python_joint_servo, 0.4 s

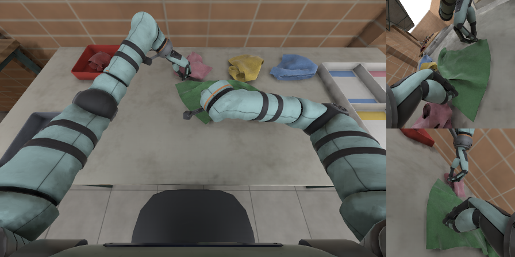R joints 72 38 -57 124 77 -127 126, 482 -43 46, 5 0 -100, 100 6 5, 0, tips 11 42 102, 19 40 104, 3 43 105. L joints 80 20 -23 47 112 -108 -32, 640 43 49, -1 -5 -100, 8 100 -5, 0, tips 10 -43 102, 17 -39 103, 2 -44 105. Torso joints 155. Base. Head 0 49. Camera 195 0 445, 45 0 -89, 0 -100 0
right.servo_j([1.252, 0.668, -0.998, 2.173, 1.345, -2.225, 2.197])
right.gripper.move(0.000)
right.move_thumb(0.011, 0.042, 0.102)
right.move_index(0.019, 0.040, 0.104)
right.move_middle(0.003, 0.043, 0.105)
left.servo_j([1.400, 0.355, -0.402, 0.829, 1.948, -1.877, -0.551])
left.gripper.move(0.000)
left.move_thumb(0.010, -0.043, 0.102)
left.move_index(0.017, -0.039, 0.103)
left.move_middle(0.002, -0.044, 0.105)
torso.move(0.155)
base.move(0.000, 0.000, 0.000)
head.move(0.000, 0.849)

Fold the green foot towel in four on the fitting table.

right.servo_j([1.248, 0.652, -1.034, 2.160, 1.374, -2.308, 2.350])
right.gripper.move(0.011)
right.move_thumb(0.013, 0.028, 0.105)
right.move_index(0.018, 0.050, 0.105)
right.move_middle(0.003, 0.051, 0.105)
left.servo_j([1.405, 0.341, -0.401, 0.767, 1.924, -1.858, -0.606])
left.gripper.move(0.014)
left.move_thumb(0.012, -0.027, 0.104)
left.move_index(0.017, -0.053, 0.106)
left.move_middle(0.004, -0.053, 0.105)
